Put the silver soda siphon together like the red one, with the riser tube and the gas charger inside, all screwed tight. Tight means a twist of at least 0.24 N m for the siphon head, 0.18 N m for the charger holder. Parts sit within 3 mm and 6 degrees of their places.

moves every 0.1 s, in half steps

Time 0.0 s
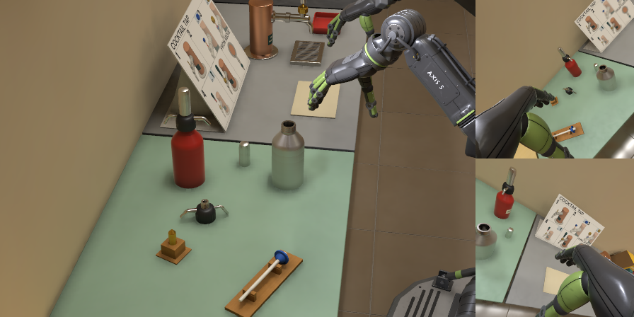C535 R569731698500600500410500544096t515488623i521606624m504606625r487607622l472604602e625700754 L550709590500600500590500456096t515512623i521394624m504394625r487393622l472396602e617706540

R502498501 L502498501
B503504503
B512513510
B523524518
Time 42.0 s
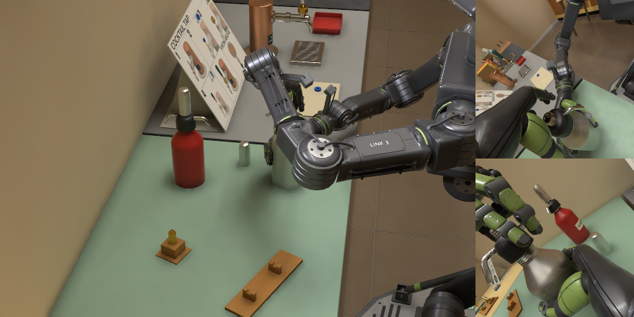C535 R526785655480513403402499521067t515506624i521588625m504588625r487589621l473595607e617792745 L527759659501600500451500413096t515512623i524394624m506394625r490459564l478460557e536731573

Lr500500502
Lr500500502l500500502
Lr500501501
Lr500501501l501500501
Ll501500501
hold
hold
Rt504547490l499497501 L503498500
hold
hold
Rr500491500l500493502
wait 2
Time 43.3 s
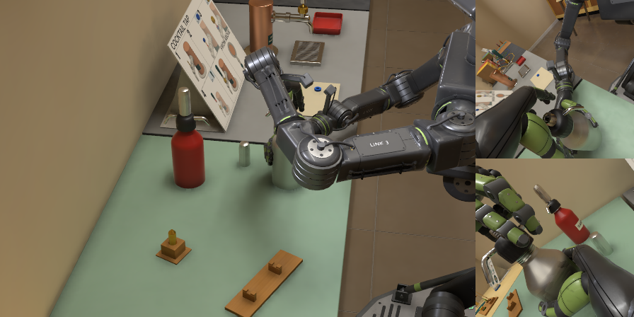C535 R526785655480513403402499521067t515506624i521588625m504588625r487589621l472592608e617792745 L527759659501600500451500413096t515512623i524394624m506394625r490460566l479461560e536731573

hold
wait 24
L502498501
L492492514500496500500
L481486531500490500500
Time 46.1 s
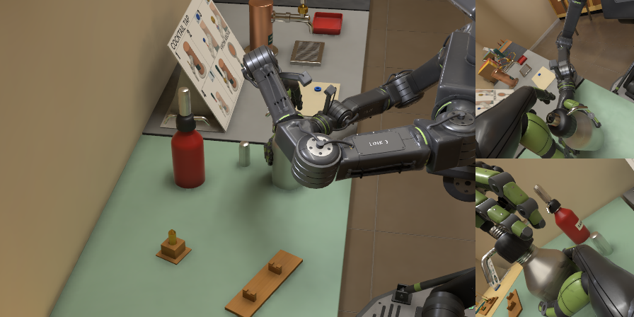C535 R526785655480513403402499521067t516506624i521588625m504588625r487589621l472592608e617792745 L525758661501600500453501412096t515512623i524394624m506394625r490460566l479461560e535731574

L476490570499480502500
L479498608500470503500e487478579
L507502602500468503500e491482567
L538500571500472503500e498484532
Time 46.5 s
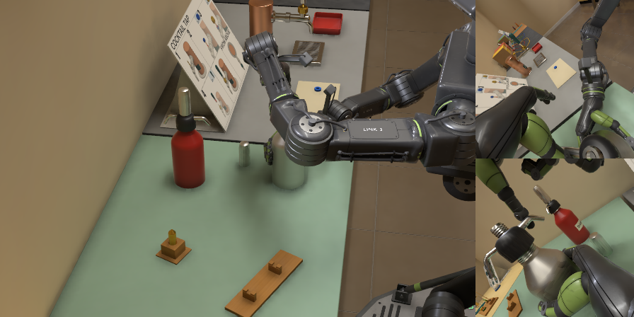C535 R526784656479513403402499521067t516506624i521588625m504588625r487589621l472592608e618792745 L523758681501600499473499404096t515514622i524394624m506394625r490460566l479461560e533727588

L556498536502474501500
L558494510502474501500
L554494484502476501500t501498501
L546498460502476501500t502498501
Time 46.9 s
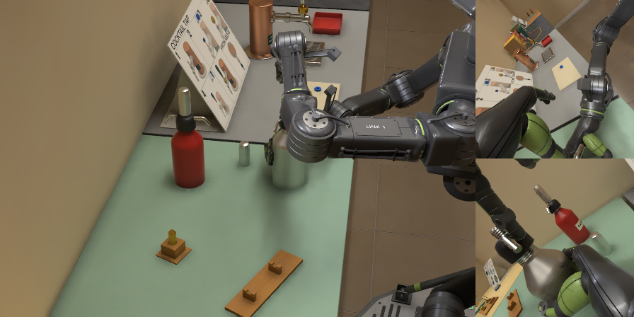C535 R526785655480513403402499520067t516506624i521587625m504587625r487589621l472592608e618792745 L535758681499600500491500400096t513512623i524394624m506394625r490460566l479461560e534723585

L527500443500476500500t503499501
L506500431500474500500t503500500
L477500431498474499500
Ri499476499l501495501 L456500440498476499500t502503499e519500444
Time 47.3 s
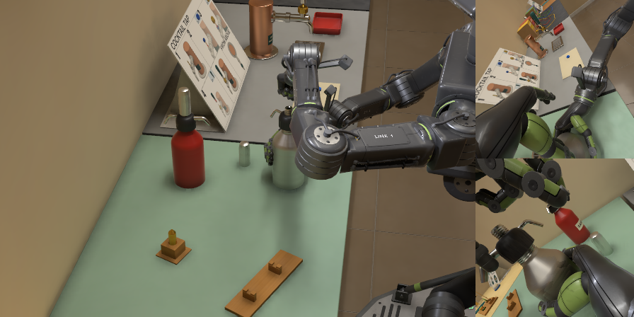C535 R526785655479514403402499521067t516506624i521588625m504587625r487589621l472592608e618792745 L533758667500600500510500401096t517509624i524394624m506394625r490460566l479461560e537723570

L438500456500476500500t500504499e514500463
L424498476500476500500t499504499e505500487
L424498504498476499500t498503499
L431498527499476502500t497502499
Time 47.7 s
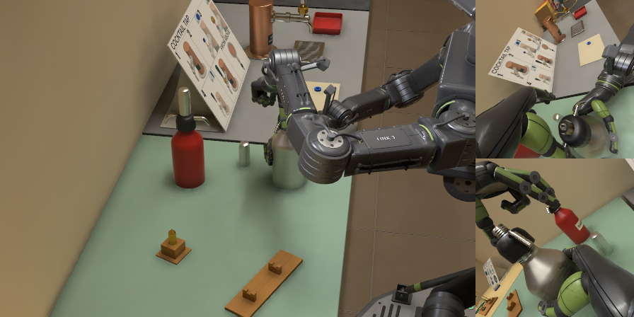C535 R526785655479514403402499521067t517506624i521588625m504587625r487588621l472591608e617792745 L517759664501600500529500404096t518514622i524394624m506394625r490460566l479461560e539722567

L447498548499476502500t497500499
Rt501547489i499475498r501491500l501497501 L466496562499476502500t496499500
L491496567500476503500t497497501
L516498561502476501500t498496501
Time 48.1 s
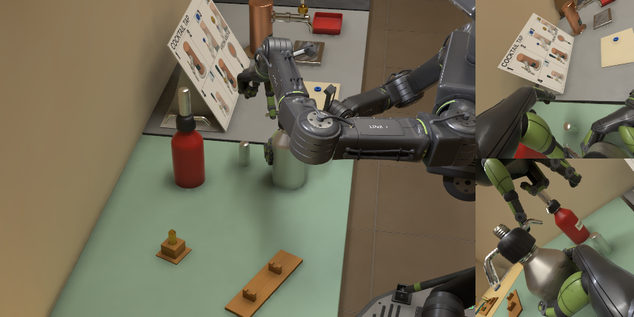C535 R526784655479513403402499521066t516506624i520587625m504587625r487588621l472592608e618792745 L511758677500600499546499411096t513515622i524394624m506394625r490460566l479461560e535720580

L539500544502476501500t500496502
L556500523502476501500t501496502e502474520
L562498495502476501500t503497502
L562498470500474500500
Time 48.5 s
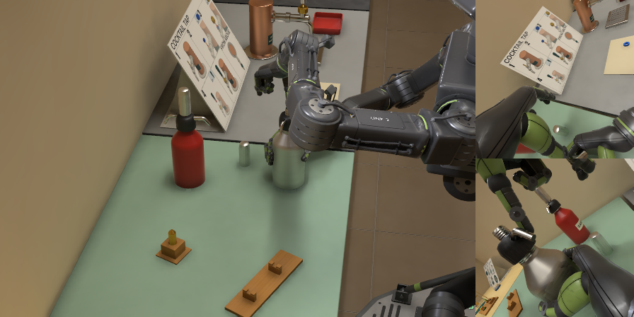C535 R526785655479513403402499521066t515506624i520587625m504587625r487589621l472592608e618792745 L521759681500600500559500420096t512509624i524394624m506394625r490460566l479461560e535715584

L546498447500474500500t503501500
L530498432500476500500t503503499
L504498424498476499500
L478496424498476499500t501505499
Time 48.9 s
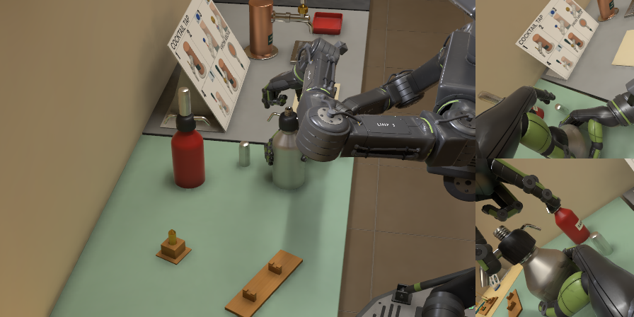C535 R526785655479514403402499521066t515506624i520587625m504587625r487589621l472592608e618792745 L526759665499600500575501434096t518510624i524394624m506394625r490460566l479461560e538714573

L454496436498476499500t501504499e517500452
L439496452498476499500t500504499
L430498476498476499500t497502499
L426498500499476502500t495501499
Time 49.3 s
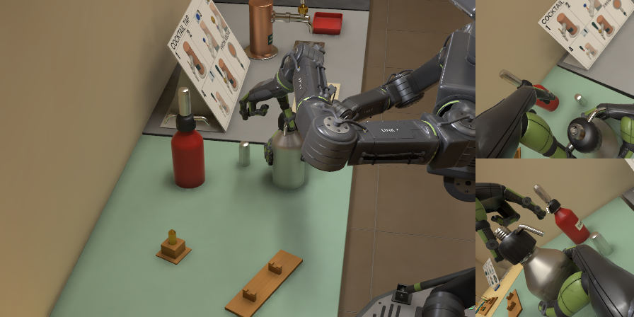C535 R526784655479514403402500521066t516506624i520588625m503588625r487589621l472592608e617792745 L512759656500600500586500450096t519516622i524394624m506394625r490460566l479461560e540715566

L436500526499476502500t495499500
Rt501547490i500476499l501495501 L453500544499476502500t496497501
L477500556499474502500t497496502
L503502558502474501500t499495502e488484577
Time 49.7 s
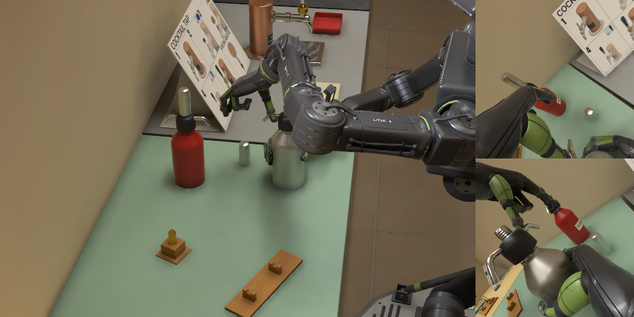C535 R526784655479513403402500521066t516506624i521588625m504587625r487589622l473591608e617792745 L503759666501600499594499467096t512514622i524394624m506394625r490460566l479461560e536714579

Rt500547490l501497501 L530500549502476501500e495480562
L550498534500476503500t502497501
L563498511499476502500t503499501
L568498487500476500500t504501500
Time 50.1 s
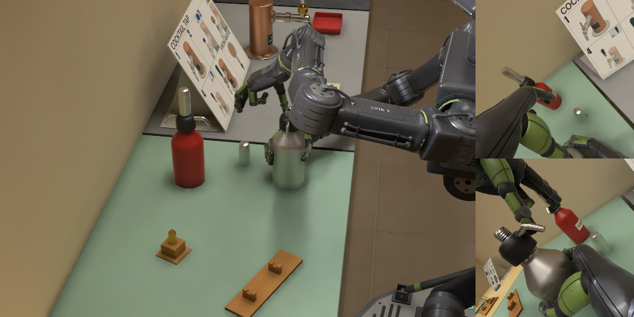C535 R526785655479513403402499521066t515506624i521588625m504588625r487589622l473592608e618792745 L514759671500600500599500485096t513508624i524394624m506394625r490460566l479461560e536710590

L562498460500476500500
L549496437500476500500t503504499
L526496424500474497500t501504499e510490452
L506496421500476497500t499504499
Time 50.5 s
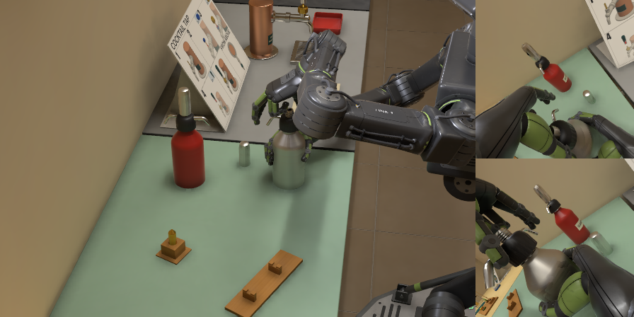C535 R526785655479513403402499521066t515506624i521588625m504588625r487589622l473592608e618792745 L523759658500600500600500504096t518511624i524394624m506394625r490460566l479461560e537708584

L499498443498484499500t498503499
Lt497502499
L501498498
Rt502547490m501486498r500492500l500496502 Lt497499500
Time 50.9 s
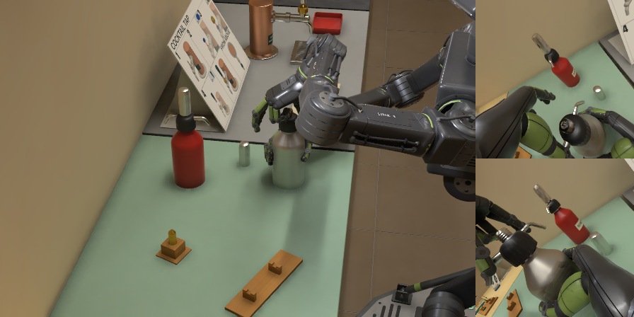C535 R526785655479513403402500521066t515506624i521588625m504588625r487589622l473592608e617792745 L522759653500600500600500509096t517514622i524394624m506394625r490460566l479461560e538708579

hold
L510500510500498500500
Rl500501500 L518502522500496500500t498497501i500505501m500504500
L523504529500494500500t500497501i500514501m500512500
